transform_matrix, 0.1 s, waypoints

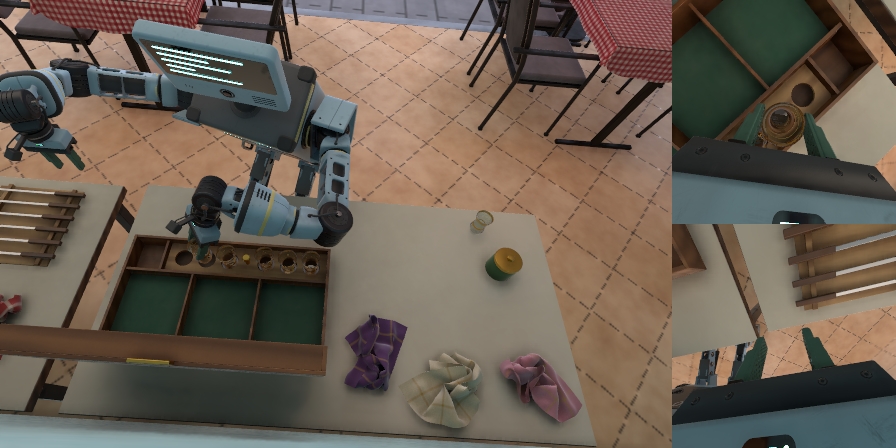R 492 -392 203, 0 0 -100, 29 -96 0, 50. L 562 28 127, 34 -26 -90, -62 -79 0, 52. Base. Camera 855 486 1022, -49 -12 -86, -34 94 6
right matrix: 0.956 0.292 -0.004 0.492 0.292 -0.956 0.001 -0.392 -0.003 -0.002 -1.000 0.203; gripper: 0.050
left matrix: 0.710 -0.619 0.336 0.562 -0.560 -0.785 -0.263 0.028 0.427 -0.001 -0.904 0.127; gripper: 0.052
base: 0.000 0.000 0.000

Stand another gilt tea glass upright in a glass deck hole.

right matrix: 0.956 0.292 0.000 0.491 0.292 -0.956 0.009 -0.392 0.003 -0.009 -1.000 0.203
left matrix: 0.718 -0.609 0.337 0.563 -0.553 -0.793 -0.255 0.028 0.423 -0.004 -0.906 0.118; gripper: 0.050
